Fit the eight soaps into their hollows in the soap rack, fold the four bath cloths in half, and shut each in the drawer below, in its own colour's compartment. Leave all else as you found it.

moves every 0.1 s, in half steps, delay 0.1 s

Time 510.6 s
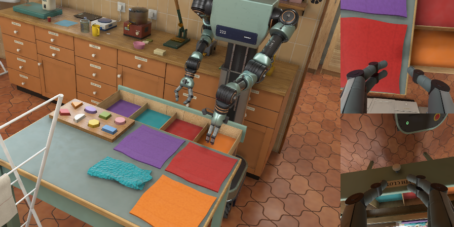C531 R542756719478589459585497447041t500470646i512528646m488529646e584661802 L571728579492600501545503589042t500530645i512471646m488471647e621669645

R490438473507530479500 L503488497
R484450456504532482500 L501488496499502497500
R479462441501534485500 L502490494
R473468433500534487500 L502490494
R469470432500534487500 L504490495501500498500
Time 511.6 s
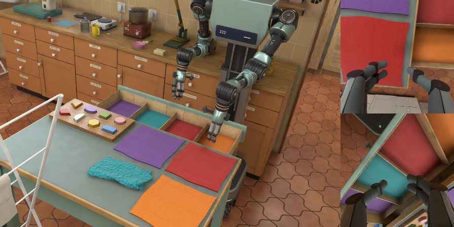C531 R529733691487596474534480408041t500470646i512528646m488529646e575685777 L571723577495600499545503589042t500530645i512471646m488471647e620666643

R476474424500534487500 L498488499
R475474417501532490500 L497488501
R475472415503530491500 L497488501
R478472413503530491500 L499488502499500497500
R474472412505532491500 L499488502
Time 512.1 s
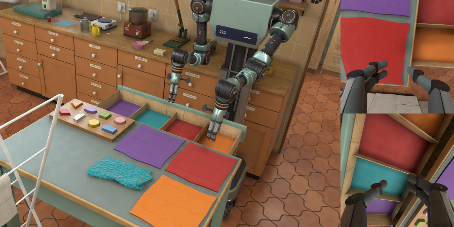C531 R522725667490598480499480402041t500470646i512528646m488529646e567694748 L571720576497600499545503589042t500530645i512471646m488471647e619665643

R472472411505532491500 L499488502
R474474412503530491500 L499488502
R479476412503528491500 L499486502499502497500
R486476414505526493500 L499486502
R496476411505520493500 L499486502
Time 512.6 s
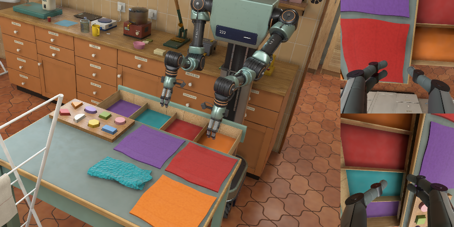C531 R515720645494599487472486405041t500470646i512528646m488529646e555692718 L570718576498600498546502589042t500530645i512471646m488471647e618664643

R509478410506512494500 L499488502
R515478410506508496500 L499488502498500499500
R517478411506508496500 L499488502
R519478411506508496500 L499488502501500498500
R521484423505506498500 L499488502
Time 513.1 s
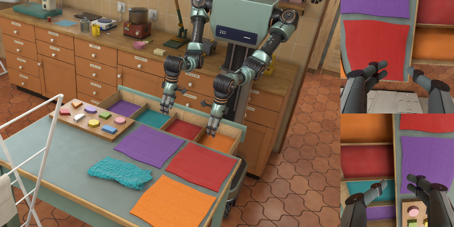C531 R518714617499600495458495409041t500470646i512528646m488529646e550678693 L569715576499600497546503589042t500530645i512471646m488471647e617663643

R524488434 L499490502498500499500
R526490446501502498500 L501492503498500499500
R524492458 L501492504
R517492470
R511494483 L499496502
